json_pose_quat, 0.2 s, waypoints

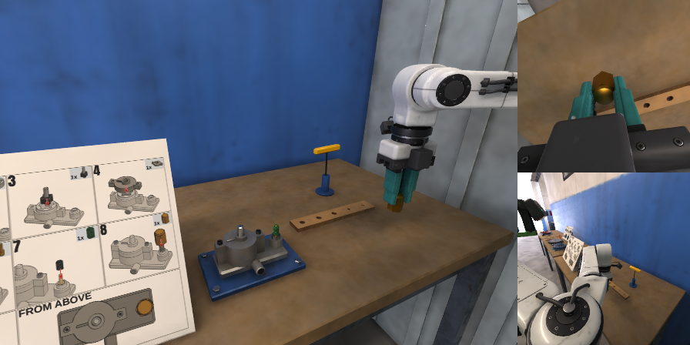R 722 -68 111, 0 0 -100, 10 100 0, 26. Base. Camera 354 363 364, 88 -29 -37, -31 -95 -2
{"arm": {"position": [0.722, -0.068, 0.111], "rotation": [0.001, -0.050, -0.999, 0.001], "gripper": 0.026}, "base": [0.000, 0.000, 0.000]}

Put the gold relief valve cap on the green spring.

{"arm": {"position": [0.726, -0.042, 0.128], "rotation": [0.001, 0.029, -1.000, 0.002], "gripper": 0.000}}
